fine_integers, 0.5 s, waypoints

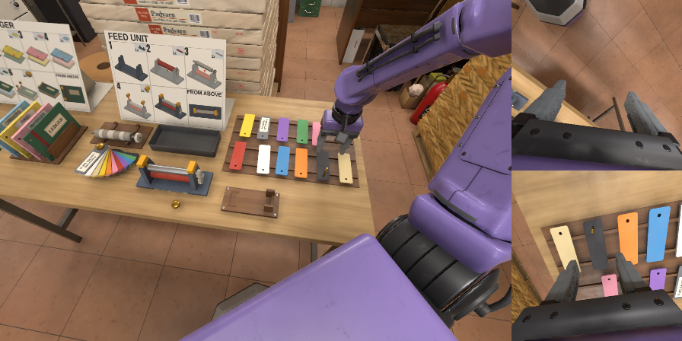R 392 -426 103, -1 0 -100, 57 82 0, 58. L 371 416 253, 0 0 -100, 0 100 0, 94. Base. Head -27 56. Camera 113 -32 617, 50 -25 -83, -45 -89 0
39227,-42609,10317,-9434,-29911,8,5800,37113,41581,25342,6,31410,0,9400,0,0,0,-4714,9788

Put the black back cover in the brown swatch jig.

38981,-42456,1881,-9579,-29926,46,5800,37115,41600,25333,7,31410,1,9400,10,0,0,-4711,9788
